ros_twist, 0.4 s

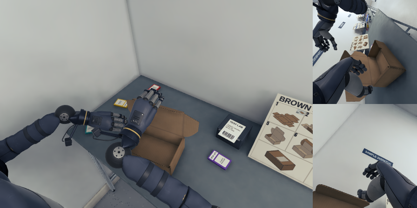R 524 12 1184, 89 8 -46, 46 -10 88, 46, tips 15 16 124, 21 77 125, 4 78 125, -13 78 122, -28 80 110. L 486 173 1003, 60 -17 -78, -4 97 -24, 47, tips 15 -16 125, 21 -78 126, 4 -77 125, -12 -78 122, -28 -80 109. Base. Camera 112 -276 1655, 61 39 -69, 47 -88 -9

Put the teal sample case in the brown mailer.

right_twist: {linear: {x: 0.000, y: 0.000, z: 0.000}, angular: {x: 0.00, y: 0.00, z: 0.00}}
right_gripper: {position: 0.046}
right_thumb: {thumb_x: 0.000, thumb_y: 0.000, thumb_z: 0.000}
right_index: {index_x: 0.000, index_y: 0.000, index_z: 0.000}
right_middle: {middle_x: 0.000, middle_y: 0.000, middle_z: 0.000}
right_ring: {ring_x: 0.000, ring_y: 0.000, ring_z: 0.000}
right_little: {little_x: 0.000, little_y: 0.000, little_z: 0.000}
left_twist: {linear: {x: 0.041, y: 0.150, z: -0.065}, angular: {x: -0.01, y: 0.24, z: 0.66}}
left_gripper: {position: 0.047}
left_thumb: {thumb_x: 0.000, thumb_y: 0.000, thumb_z: 0.000}
left_index: {index_x: 0.000, index_y: 0.000, index_z: 0.000}
left_middle: {middle_x: 0.000, middle_y: 0.000, middle_z: 0.000}
left_ring: {ring_x: 0.000, ring_y: 0.000, ring_z: 0.000}
left_little: {little_x: 0.000, little_y: 0.000, little_z: 0.000}
cmd_vel: {linear: {x: 0.000, y: 0.000}, angular: {z: 0.000}}
